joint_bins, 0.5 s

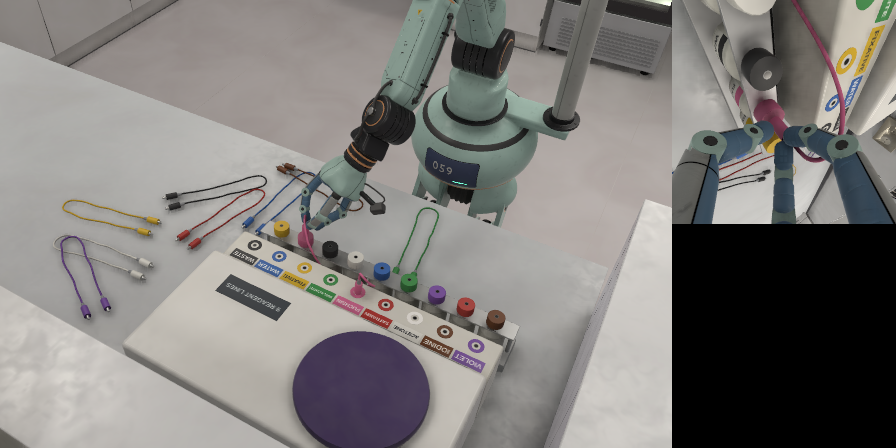R joints 1 23 105 -60 25 88, 594 -102 139, 49 -37 -79, 62 -48 62, 9, tips 0 -20 147, 8 4 145, -8 4 145. Torso joints 298. Base. Camera 1360 392 1027, -62 -35 -70, -50 86 1

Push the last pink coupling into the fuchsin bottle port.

128 129 129 123 127 133 0 128 128 128 128 128 128 128 128 128 128 128 128 128
